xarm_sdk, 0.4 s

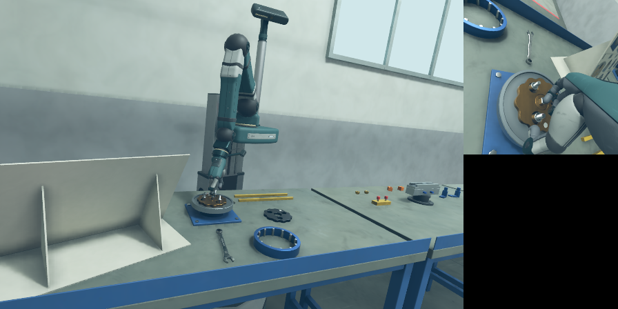R 277 -313 76, -8 12 -99, 53 -84 -15, 29, tips 16 17 107, 16 78 108, 6 43 74. Base. Camera 1010 -874 404, -75 63 -18, 63 77 10
arm.set_servo_cartesian([277.0, -312.9, 76.2, -171.6, -0.1, 32.3])
arm.set_gripper_position(256)
arm.move_thumb(15.8, 16.5, 107.4)
arm.move_index(15.9, 77.9, 108.4)
arm.move_middle(6.3, 43.1, 73.7)
base.move(0.0, 0.0, 0.0)

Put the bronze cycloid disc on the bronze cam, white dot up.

arm.set_servo_cartesian([276.9, -312.6, 76.4, -171.6, 0.0, 32.3])
arm.set_gripper_position(595)
arm.move_thumb(15.6, -11.6, 123.2)
arm.move_index(14.5, 102.0, 124.9)
arm.move_middle(6.3, 43.3, 73.2)
base.move(-0.1, 0.0, 0.0)
